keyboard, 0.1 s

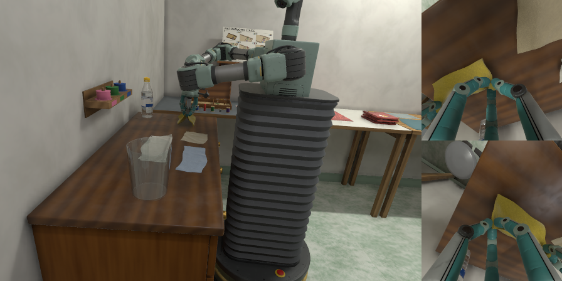R -103 344 1428, -9 100 0, 7 0 -100, 5, tips 0 -7 149, 11 7 149, -10 7 149. L -94 342 1286, -10 100 -1, 7 0 -100, 5, tips 0 7 148, 10 -6 148, -10 -7 148. Base. Camera 565, 3 35 94, 100 -7 0

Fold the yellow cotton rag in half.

R> a5 r4 s1 j1 x5 thumb 0 1 -1 index -1 -1 -1 middle 2 -1 -1 L> a5 r5 s1 x5
